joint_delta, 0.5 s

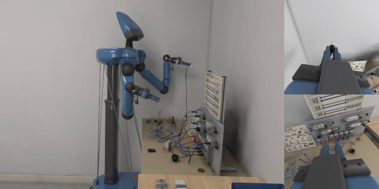R joints 72 9 138 70 -104 -33, 376 -468 397, 92 13 -38, 14 -99 0, 24. L joints 34 44 140 35 -107 2, 538 379 612, 97 -1 -24, -1 -100 0, 14. Torso joints 720. Base. Camera 683 -2496 785, -20 96 -17, 98 21 3

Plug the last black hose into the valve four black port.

L393591547190438488486 B500500500
